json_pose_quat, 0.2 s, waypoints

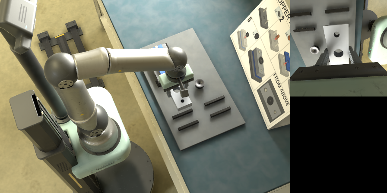R 360 -27 106, 0 0 -100, -100 0 0, 54. Camera 103 -689 1561, 9 43 -90, 92 -38 -9
{"arm": {"position": [0.360, -0.027, 0.106], "rotation": [0.001, 0.706, -0.708, 0.001], "gripper": 0.054}}

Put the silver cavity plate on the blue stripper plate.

{"arm": {"position": [0.364, 0.026, 0.113], "rotation": [0.000, 0.707, -0.708, -0.001], "gripper": 0.043}}
